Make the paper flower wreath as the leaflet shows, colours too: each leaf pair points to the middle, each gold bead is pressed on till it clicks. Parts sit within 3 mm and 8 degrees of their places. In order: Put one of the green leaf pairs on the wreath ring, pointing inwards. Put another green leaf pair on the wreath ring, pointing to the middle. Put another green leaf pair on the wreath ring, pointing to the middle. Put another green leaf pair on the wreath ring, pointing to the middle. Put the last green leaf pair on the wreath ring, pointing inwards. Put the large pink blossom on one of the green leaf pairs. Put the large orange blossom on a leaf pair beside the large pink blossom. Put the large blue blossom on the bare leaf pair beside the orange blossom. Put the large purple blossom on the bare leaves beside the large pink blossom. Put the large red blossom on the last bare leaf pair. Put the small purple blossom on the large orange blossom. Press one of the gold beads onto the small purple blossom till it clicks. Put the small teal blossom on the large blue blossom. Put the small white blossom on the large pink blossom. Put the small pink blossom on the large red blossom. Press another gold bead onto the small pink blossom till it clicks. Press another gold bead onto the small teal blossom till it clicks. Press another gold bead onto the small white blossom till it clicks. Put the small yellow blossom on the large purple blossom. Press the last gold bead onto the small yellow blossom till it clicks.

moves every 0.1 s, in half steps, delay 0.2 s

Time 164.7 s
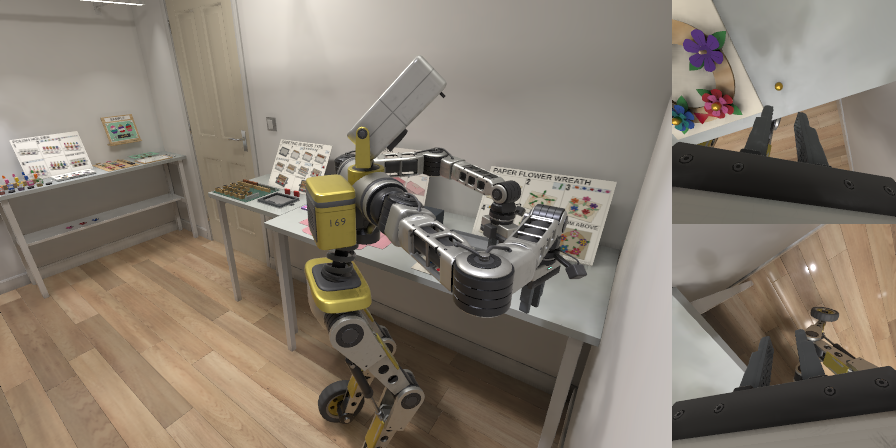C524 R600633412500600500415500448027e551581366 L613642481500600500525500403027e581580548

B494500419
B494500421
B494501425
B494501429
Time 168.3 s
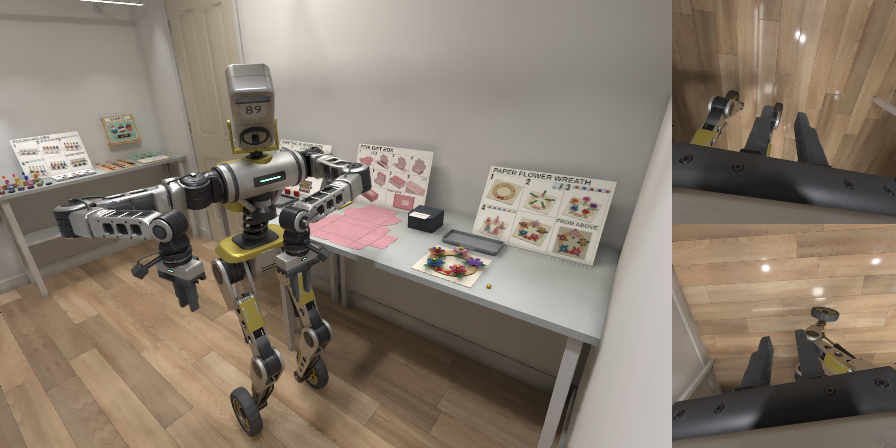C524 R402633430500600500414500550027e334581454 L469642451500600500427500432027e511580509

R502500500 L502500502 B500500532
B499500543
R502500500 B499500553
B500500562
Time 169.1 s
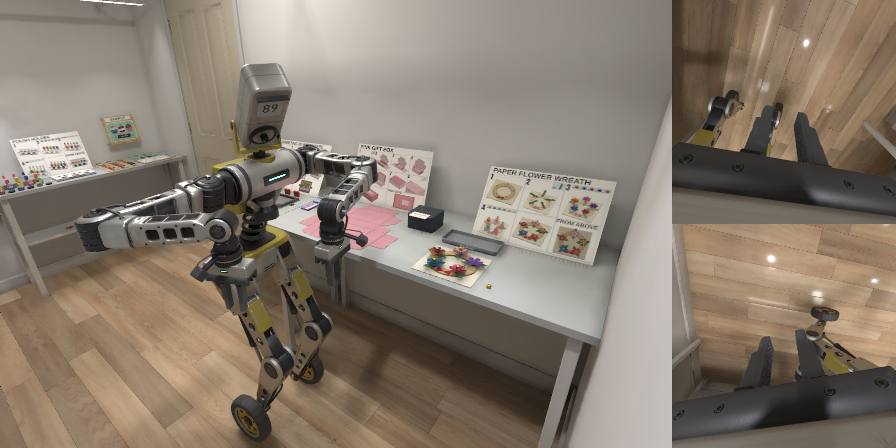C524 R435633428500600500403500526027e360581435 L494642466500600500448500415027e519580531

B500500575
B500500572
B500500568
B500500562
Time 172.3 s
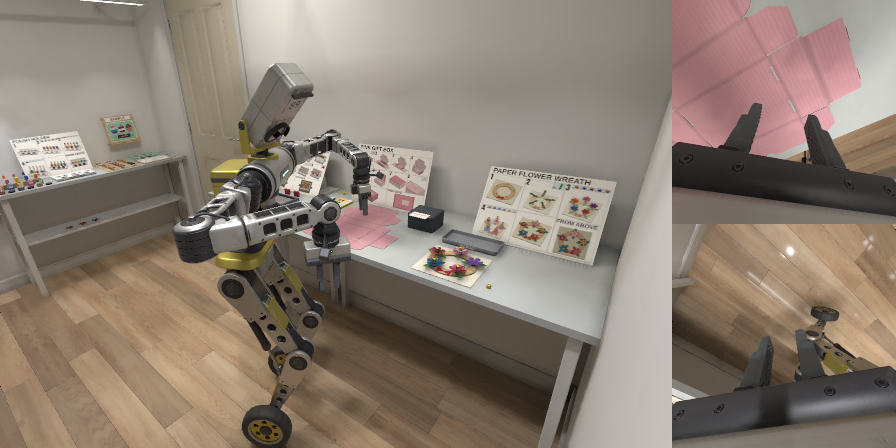C524 R488633445500600500402500480027e421582418 L523642596505600500516499401052e493579659

L477500608502492498500
L467500605502492500500
L458500600502490500500
L452500596502490498500
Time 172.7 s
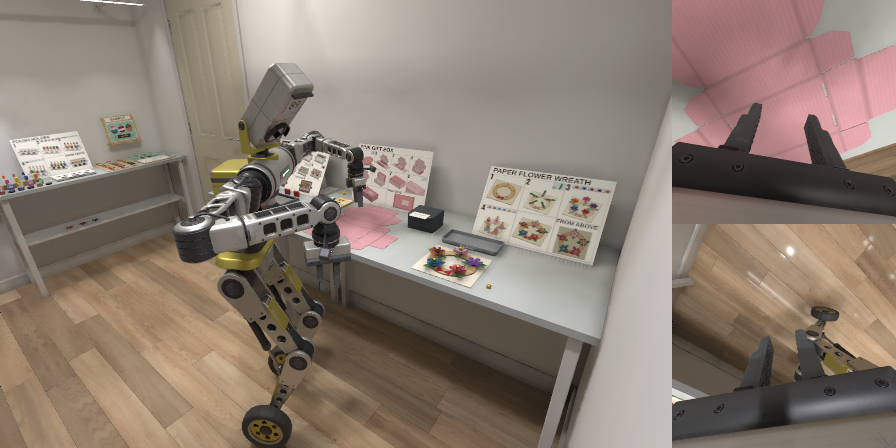C524 R488633445500600500402500480027e421582418 L518642620506600501523500403052e470582672

L446500595502492498500e380518506
L439502591500492500500e383522496
L437502588500490500500e383520488
L433500588502490498500e388518475
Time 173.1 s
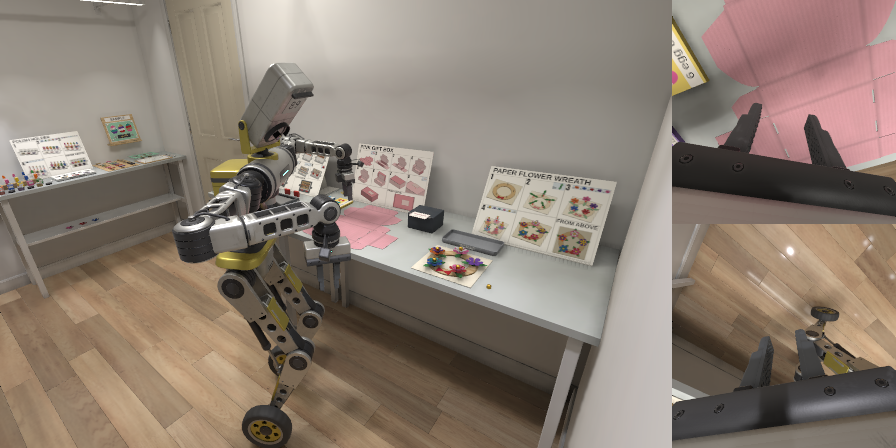C524 R488633445500600500402500480027e421581418 L507642641507600502529500404052e444585676

L431498586502492500500
L433500586502492500500
L435502588502490500500
L442500593502490498500e441508467
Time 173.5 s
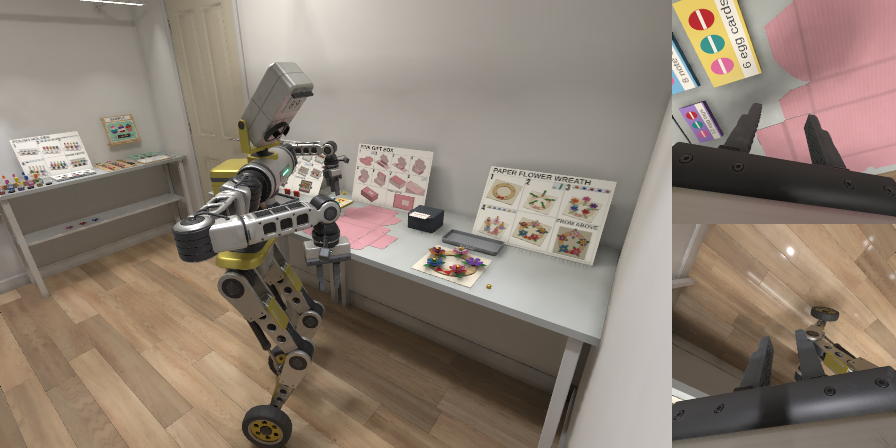C524 R488633445500600500402500480027e421581418 L492642660508600503535500406052e419589671

L452500598502492498500e460508475
L471500603502492500500e489502493
L491500605502490500500e515500509
L519500603502490498500
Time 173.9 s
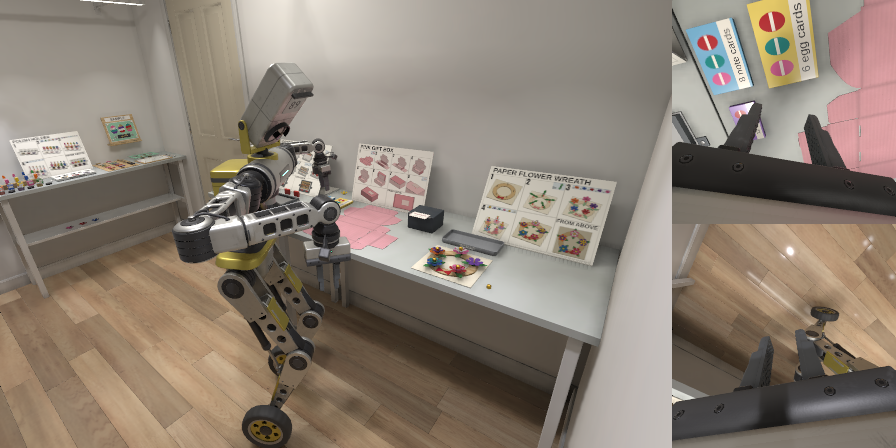C524 R488633445500600500402500480027e421581418 L481642681509600504542500409052e405590664

L544500599502492498500
L562500591502492498500
L571500584502492500500
L577498584502492500500
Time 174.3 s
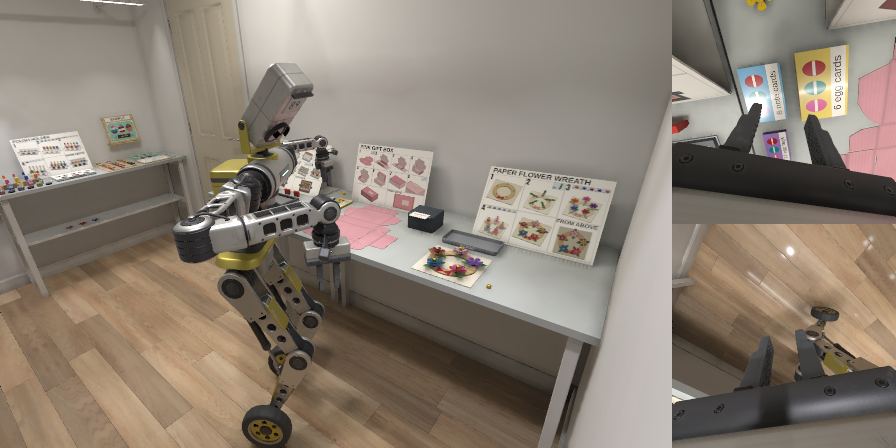C524 R488633445500600500402500480027e421581418 L486642703510599505548499412052e413589668

L577502582504490498500
L572520574504490498500
L564540565502492498500
L544560542502492498500
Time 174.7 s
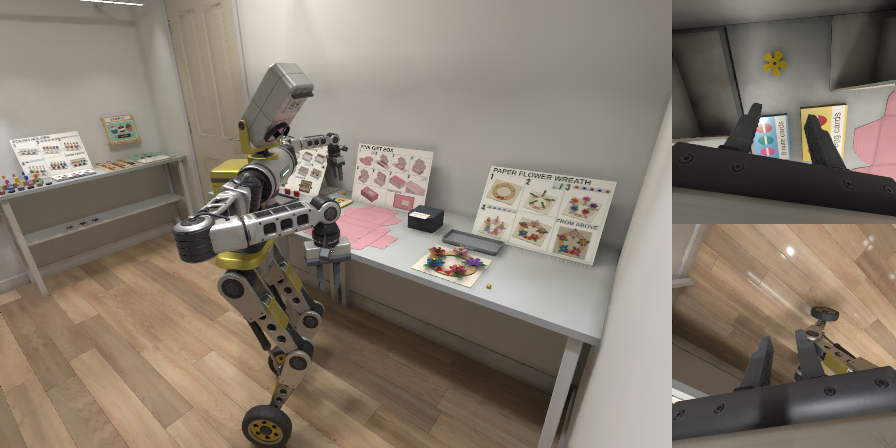C524 R488633445500600500402500480027e421581418 L501643721510599506554499416052e434586675

L524572522504492498500
L511562509504492498500
L506544503
L502524500502498500500
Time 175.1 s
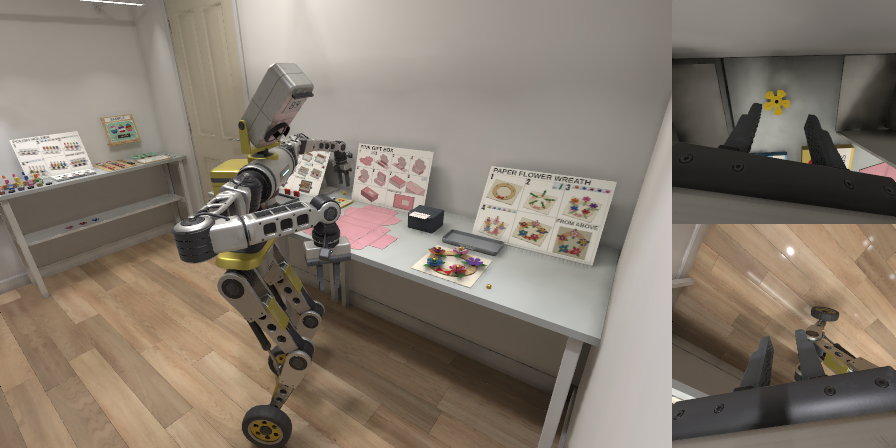C524 R488633445500600500402500480027e421581418 L508656729511599507558500419052e451585676

hold
hold
hold
L502500500
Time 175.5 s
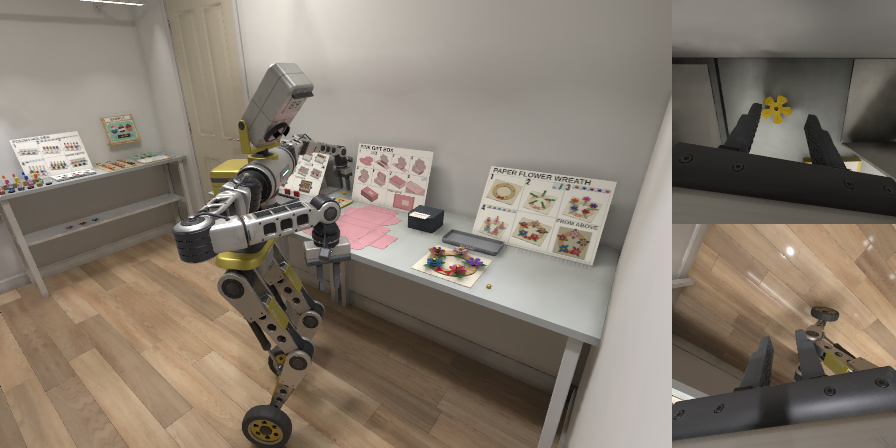C524 R488633445500600500402500480027e421581418 L508660730511599509560500420052e454585676

hold
L498502502
L493508507500498500500
L491514509
L495518506500498500500
L496520504
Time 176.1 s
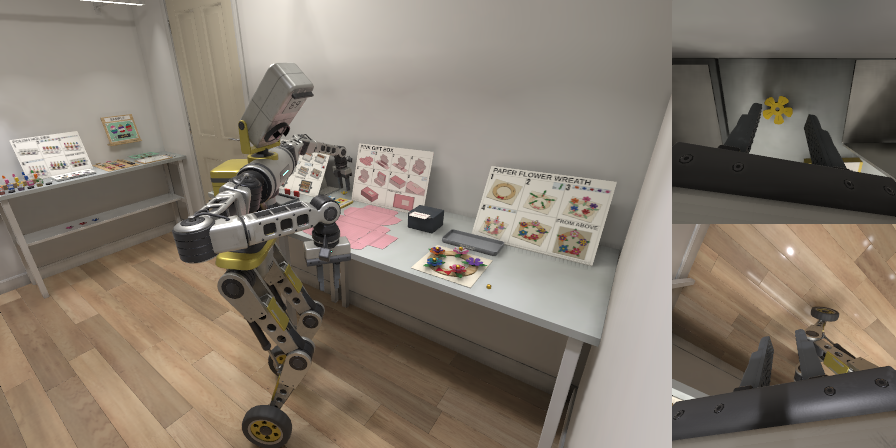C524 R488633445500600500402500480027e421581418 L508661730511599509560500420052e454585676

L498522502
L500518502
L500512502
L500506500
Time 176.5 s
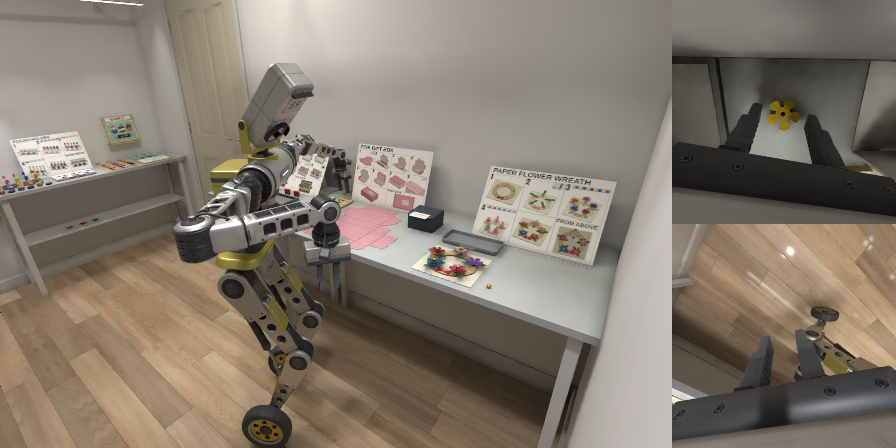C524 R488633445500600500402500480027e421581418 L507666731511599509561500421052e457585675

hold
hold
L500500500500500500480
hold
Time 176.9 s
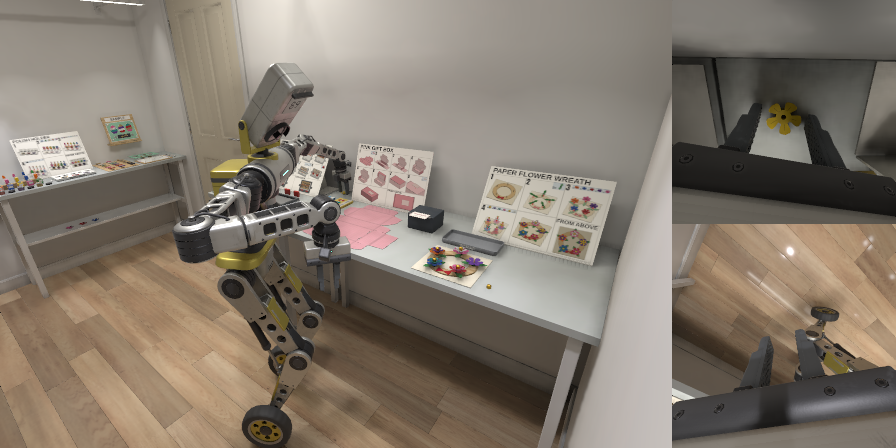C524 R488633445500600500402500480027e421581418 L507667731511599509561500421052e458585675

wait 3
L500500500500500500490
hold
hold
L500478498
L500454498
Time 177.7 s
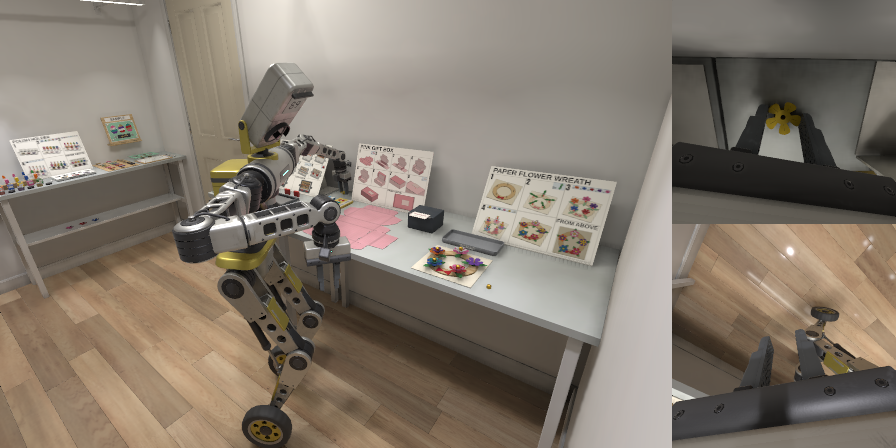C524 R488633445500600500402500480027e421581418 L507667731511599509561500421037e458585675

L500432496
L501418492498504500500
L501408484498506500500
L498406474500506500500
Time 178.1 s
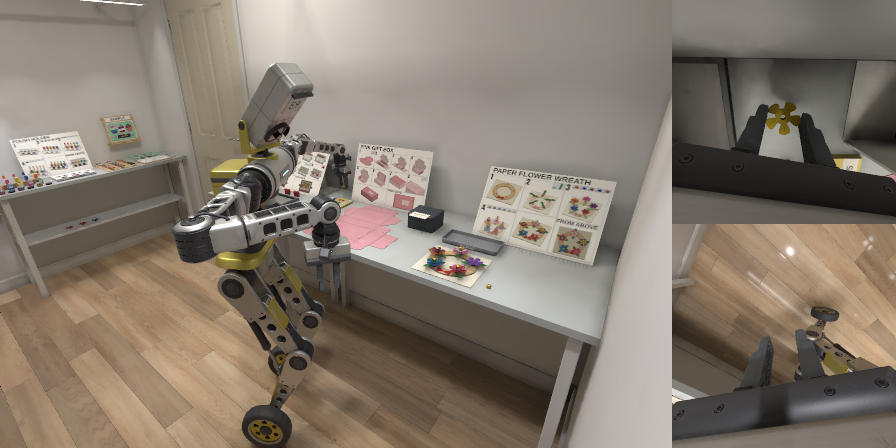C524 R488633445500600500402500480027e421581418 L507656731511599509560500420037e452585676

L498416456500508500500
L499434436500508500500
L499460416500508500500
L498484402498508502500
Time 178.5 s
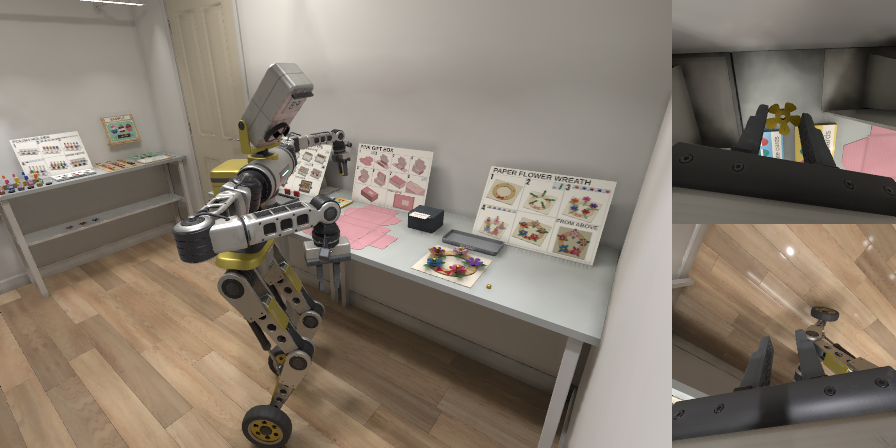C524 R488633445500600500402500480027e421581418 L507637723512599508556500417037e443585676

L497498396498508502500
L499502396498508500500e463508493
L497504396496508500500e473512494
L497504396496508500500
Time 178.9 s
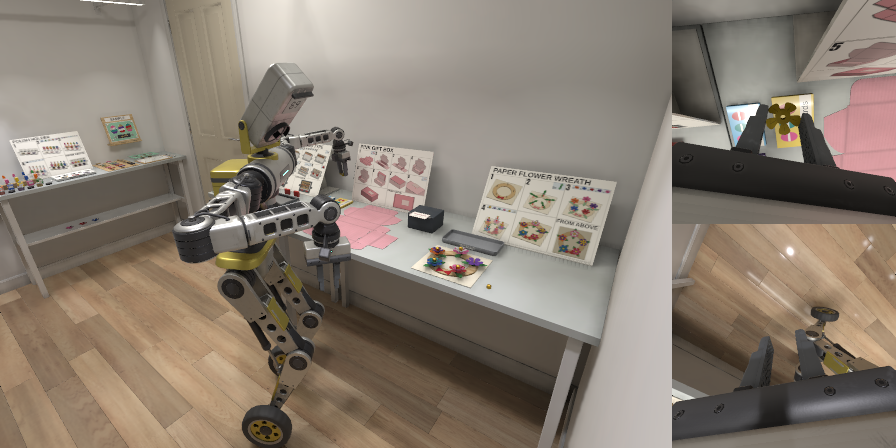C524 R488633445500600500402500480027e421581418 L506633703512599509552501414037e432585675

L497504396498508500500
L499502396498508500500
L498502404496508502500e498504500
L497502416496508502500
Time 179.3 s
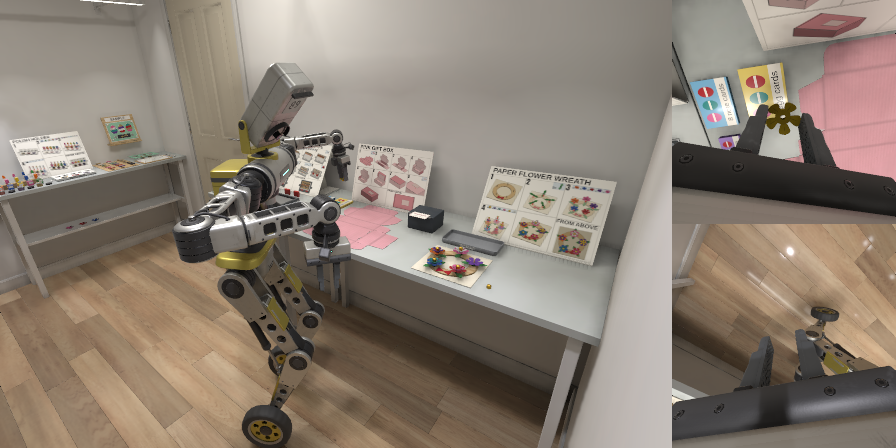C524 R488633445500600500402500480027e421581418 L506633681513599508547501412037e427586674

L499502436498508500500
L498502454498506500500
L500502476
hold
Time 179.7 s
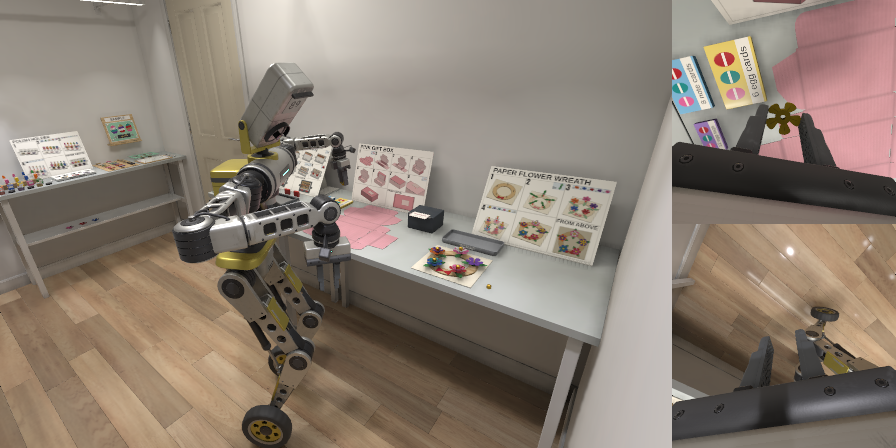C524 R488633445500600500402500480027e421581418 L505633665513599506542500409037e427586674

hold
hold
B496500497
B485500488
B469501476
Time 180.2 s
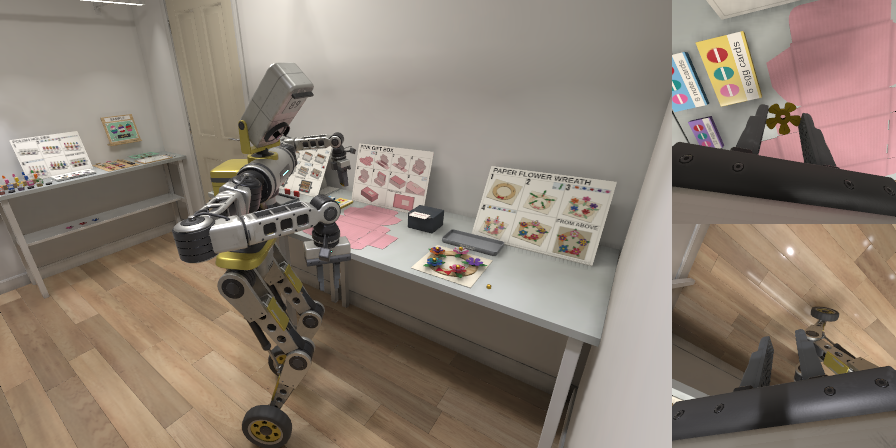C524 R488633445500600500402500480027e421581418 L505633663513599505541500409037e428586674

R494498499 L496498498 B455501465
B447502459
B445502458
B450502461
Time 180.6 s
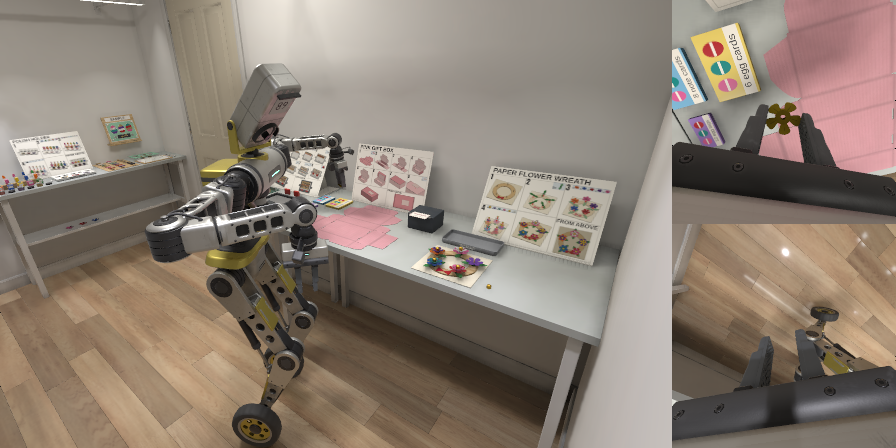C524 R469633443500600500401500486027e401581420 L501633660513599505535500406037e425586676

B460501468
B474501479
R504502500 B490500491
B505500494
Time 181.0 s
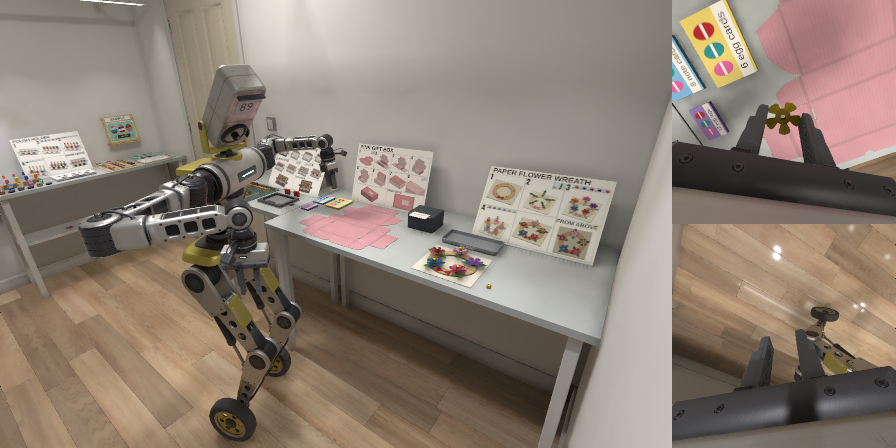C524 R435633443500600500400500498027e364581428 L492633654514599503524500403037e418586679

R504502500 L502502500 B517500488
B526500478
L502500500 B535499469
B544498461
